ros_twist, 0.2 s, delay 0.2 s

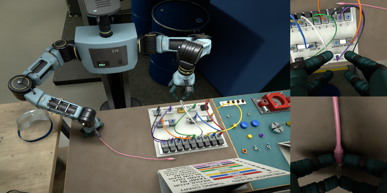R 407 -146 864, -15 -10 -98, 53 -85 0, 7, tips 19 -11 109, 19 12 108, -19 6 107, -19 -7 108. L 445 297 1175, 11 -2 -99, -15 -99 0, 17, tips 19 16 131, 19 -17 131, -19 -17 131, -19 17 131. Base. Camera 853 59 1786, -56 11 -82, 16 99 3

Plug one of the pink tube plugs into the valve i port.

right_twist: {linear: {x: -0.068, y: 0.023, z: 0.015}, angular: {x: -0.02, y: 0.03, z: -0.51}}
right_gripper: {position: 0.000}
right_thumb: {thumb_x: 0.000, thumb_y: 0.000, thumb_z: 0.000}
right_index: {index_x: 0.000, index_y: 0.000, index_z: 0.000}
right_middle: {middle_x: 0.000, middle_y: 0.000, middle_z: 0.000}
right_ring: {ring_x: 0.000, ring_y: 0.000, ring_z: 0.000}
left_twist: {linear: {x: 0.000, y: 0.000, z: 0.000}, angular: {x: 0.00, y: 0.00, z: 0.00}}
left_gripper: {position: 0.017}
left_thumb: {thumb_x: 0.000, thumb_y: 0.000, thumb_z: 0.000}
left_index: {index_x: 0.000, index_y: 0.000, index_z: 0.000}
left_middle: {middle_x: 0.000, middle_y: 0.000, middle_z: 0.000}
left_ring: {ring_x: 0.000, ring_y: 0.000, ring_z: 0.000}
cmd_vel: {linear: {x: 0.000, y: 0.000}, angular: {z: 0.00}}
